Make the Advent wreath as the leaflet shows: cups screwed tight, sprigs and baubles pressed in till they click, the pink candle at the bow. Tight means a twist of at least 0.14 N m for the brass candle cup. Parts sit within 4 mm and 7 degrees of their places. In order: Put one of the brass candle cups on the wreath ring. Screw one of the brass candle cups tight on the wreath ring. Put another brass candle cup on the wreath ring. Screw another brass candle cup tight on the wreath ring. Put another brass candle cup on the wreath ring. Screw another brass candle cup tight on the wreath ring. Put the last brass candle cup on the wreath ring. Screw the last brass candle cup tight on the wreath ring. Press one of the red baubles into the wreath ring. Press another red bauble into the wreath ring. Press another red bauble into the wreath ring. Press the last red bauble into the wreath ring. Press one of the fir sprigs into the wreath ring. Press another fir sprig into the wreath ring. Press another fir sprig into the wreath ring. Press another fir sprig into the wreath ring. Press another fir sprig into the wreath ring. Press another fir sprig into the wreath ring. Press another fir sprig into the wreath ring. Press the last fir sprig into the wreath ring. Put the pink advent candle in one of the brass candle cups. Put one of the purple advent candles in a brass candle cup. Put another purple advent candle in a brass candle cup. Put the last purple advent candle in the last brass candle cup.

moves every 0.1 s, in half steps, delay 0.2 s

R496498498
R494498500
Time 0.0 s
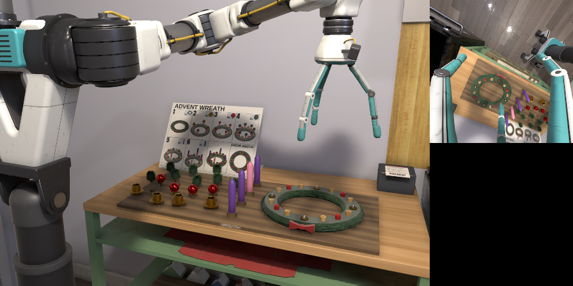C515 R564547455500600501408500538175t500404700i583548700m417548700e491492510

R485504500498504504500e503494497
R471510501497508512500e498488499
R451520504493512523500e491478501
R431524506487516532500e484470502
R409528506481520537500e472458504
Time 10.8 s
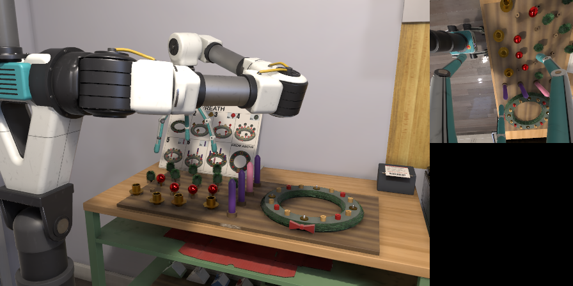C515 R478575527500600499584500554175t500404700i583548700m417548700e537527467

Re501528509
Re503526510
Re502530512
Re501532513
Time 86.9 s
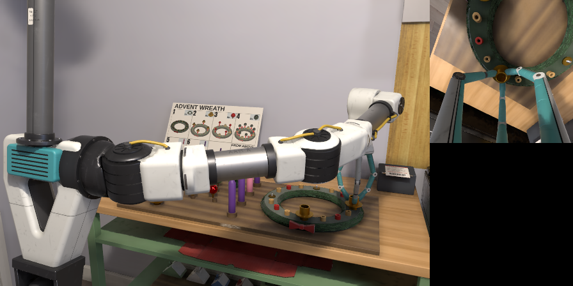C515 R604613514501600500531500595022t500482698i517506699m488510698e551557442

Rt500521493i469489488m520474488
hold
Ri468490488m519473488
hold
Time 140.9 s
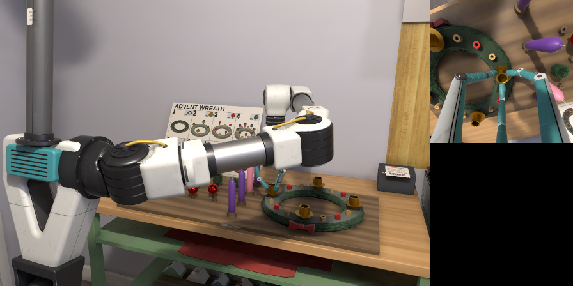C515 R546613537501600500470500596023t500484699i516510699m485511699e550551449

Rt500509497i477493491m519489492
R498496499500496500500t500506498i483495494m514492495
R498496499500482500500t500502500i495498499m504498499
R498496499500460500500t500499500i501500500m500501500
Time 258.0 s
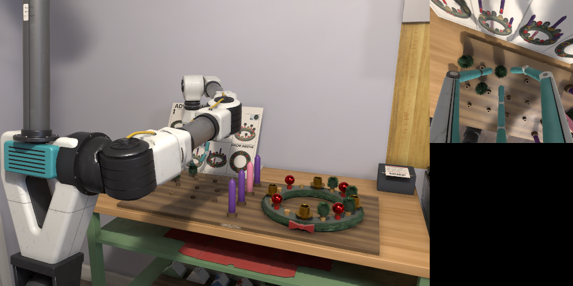C515 R478610599499600500583501445050t500469699i528516700m473516700e505550515

R496548500
R496538500
R496518498
hold
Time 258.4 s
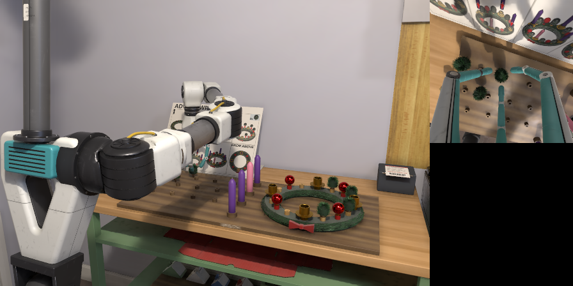C515 R478616600499600500583501445050t500469699i528516700m473516700e505552515

hold
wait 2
Rt500504501i495497500m505497500
Rt500509501
Rt500505500i495497500m505497500
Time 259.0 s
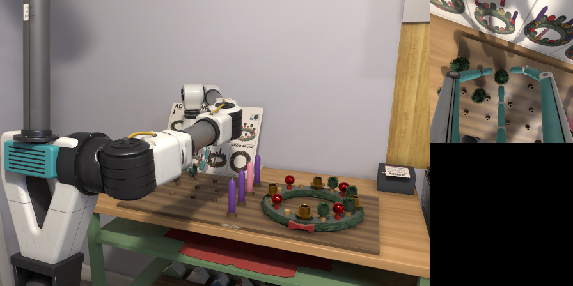C515 R478618600499600500583501445050t500469699i528516700m473516700e505554515

Rt500504500i495497500m505497500
Rt500506498i492496498m507496498
Rt500514496i484491495m516491495
Rt500520493i476486490m524486490
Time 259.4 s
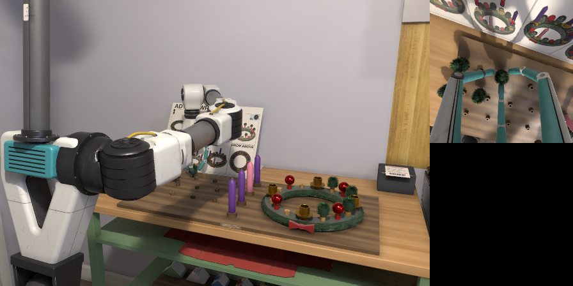C515 R478618600499600500583501445037t500476700i522512700m478512700e505554515

Ri475486490m525486490
hold
Rt500517495
hold
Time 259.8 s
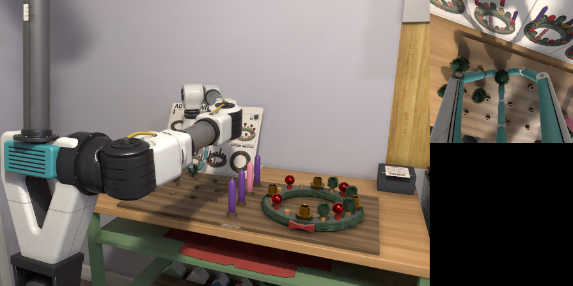C515 R478618600499600500583501445033t500479698i521512699m480512699e505554515

hold
R496474498499500497500
R498448499497500497500
R508412497498500495500
R524390488498500495500
R551384475498500495500
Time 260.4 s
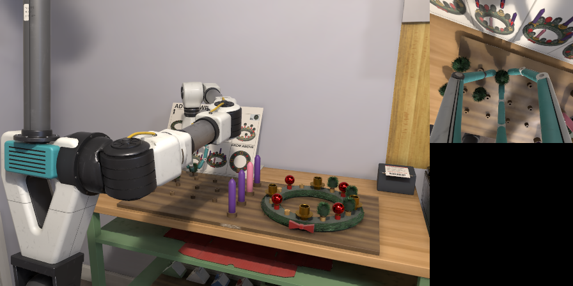C515 R478615600500600499583500445033t500479698i521512699m480512699e504552515

R577390464498502495500
R603410453
R619428447
R630448440
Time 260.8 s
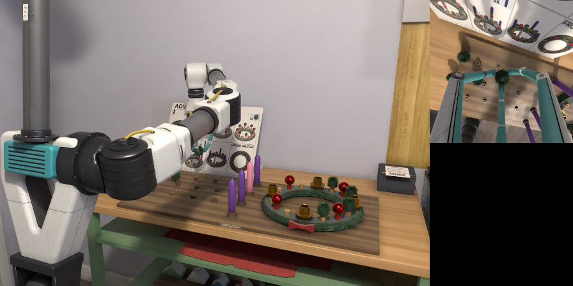C515 R485596597503600498583496444033t500479698i521512699m480512699e505542513

R632462439
R634474440
R634480442
R634488440
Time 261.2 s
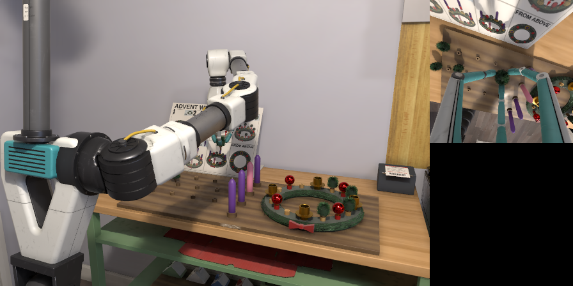C515 R507586587503600498583496444033t500479698i521512699m480512699e517538503

R637492439
R637502439
R638510442
R635520445498502499500
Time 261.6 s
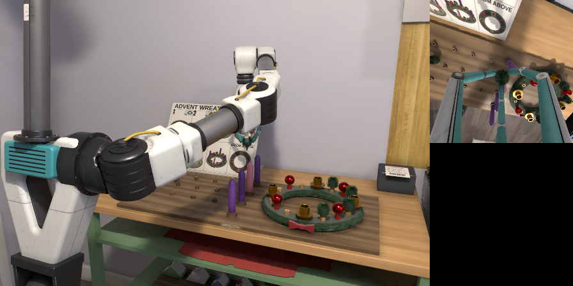C515 R531584577503600498583496444033t500479698i521512699m480512699e527537492

R632530446
R623544446
R612558448
R588574458
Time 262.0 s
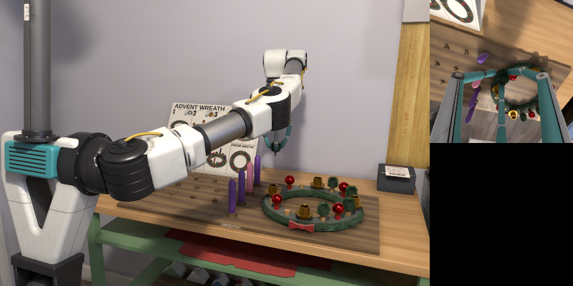C515 R555587567503600497582496443033t500479698i521512699m480512699e534539484

R560580470
R531572482i474487490e515534484
R513558490501500498500e511526489
R500534494
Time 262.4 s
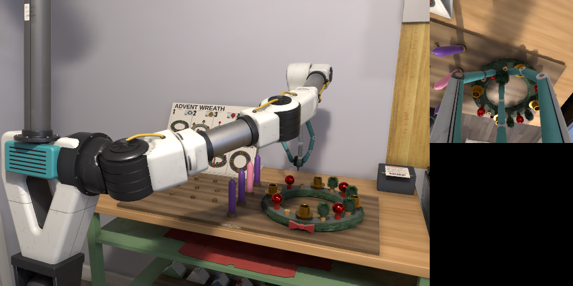C515 R572599559503600497582496443033t500479698i521512699m480512699e538545478

hold
hold
hold
R496496498
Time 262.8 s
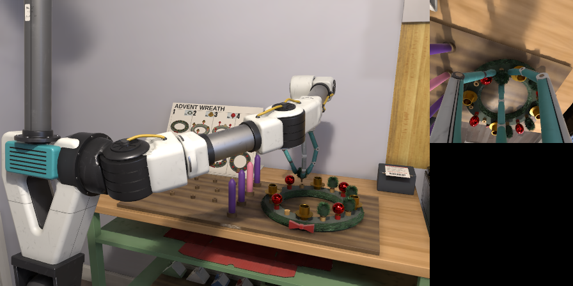C515 R574608558504600497582495443033t500479698i520513699m479512699e540548476

hold
R496498498
R496500498
R497504497
R499506497t500516495i475485490m525487490
R499510497
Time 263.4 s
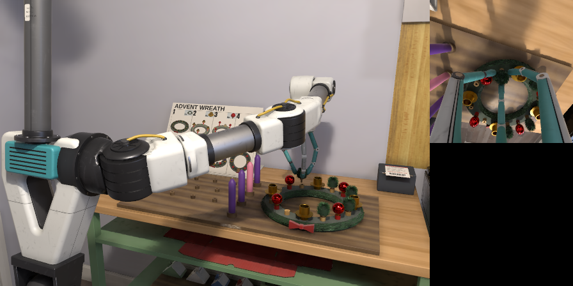C515 R574608558504600497582495443033t500479698i520513699m479512699e540548476

R497510497
R497510497
R497508497
R496508498
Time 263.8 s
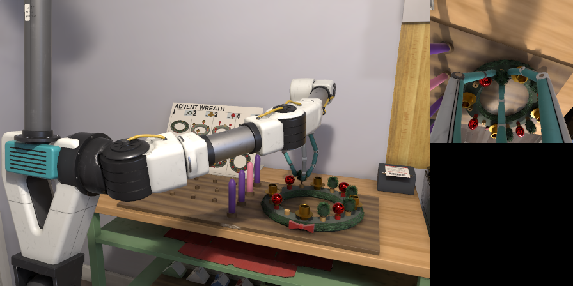C515 R574610557504600497582495443033t500479698i521512699m480512699e541549475

R496510498
R497510497
R497510497
R497508497i475487490m524486491
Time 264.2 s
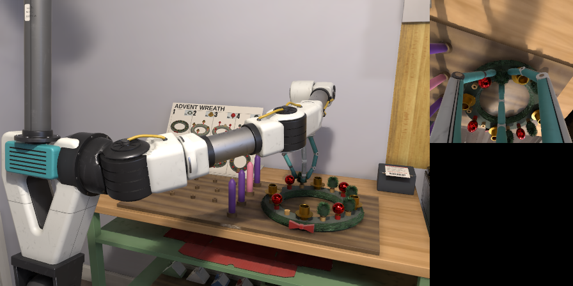C515 R574612557504600497582495443033t500479698i521512699m480512699e541550475

R496498498
hold
hold
hold
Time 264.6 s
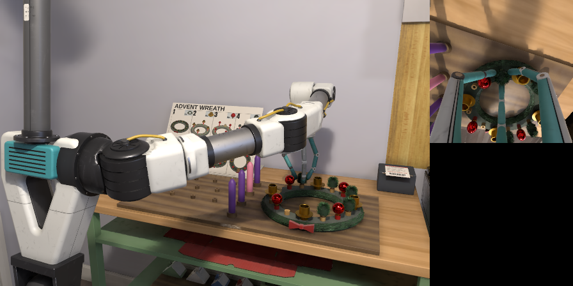C515 R574612557504600497582495443033t500479698i521512699m480513699e541550474

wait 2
Rt500515496i476487491m523487491
Rt500507499i488494497m511493497
R496498500t500499500i500500501m500500501
Ri501500500m499500500
Rt500499500i501501500m499501500
Rt500498500i501501499m499500499
Rt500497500i502501500m498501500
Rt500493501i505502500m495502500
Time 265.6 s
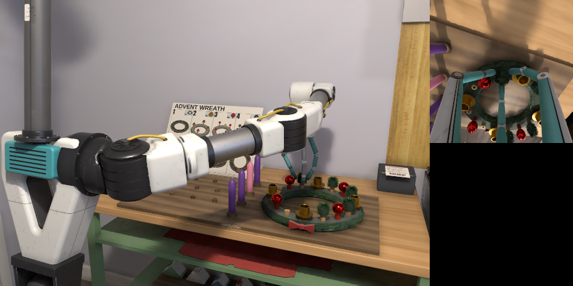C515 R574613557504600497582495443038t500477699i523514700m477514700e541550475

Rt500493501i504502500
hold
hold
Rt500499500
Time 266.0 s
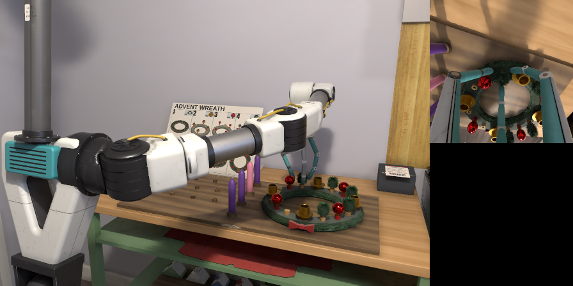C515 R574613557504600497582495443049t500470699i527516699m473516699e541550475

R496494498
R496480498502500501500
R499460497
R491428501503504503500
R477400504503512503500
R445392512503520503500
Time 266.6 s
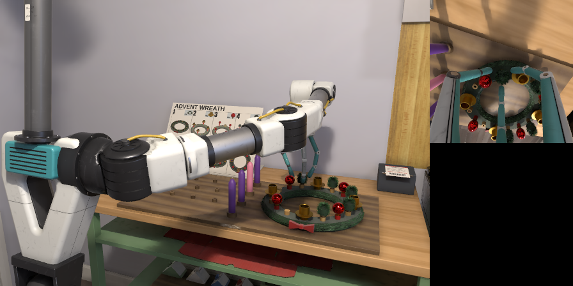C515 R574610557503600498582496443051t500468699i527516699m472516699e541549475

R410406520503526503500
R377434526501530503500
R359460527501534503500
R350482530499538502500
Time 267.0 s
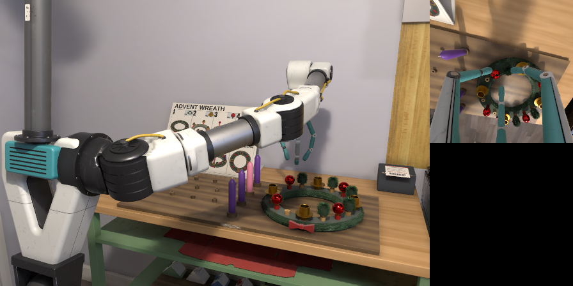C515 R567594560501600499576499435051t500468699i527516699m472516699e539543476

R351498532499540502500
R354510536499542502500
R356516536499542502500
R356520536500544500500
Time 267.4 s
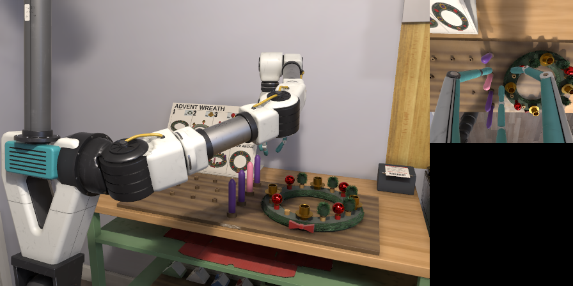C515 R543589565500600500561500421051t500468699i527516699m472516699e537541479

R353524538500544500500e464506550
R354530536500544500500
R355534534501544503500
R356536530501542503500
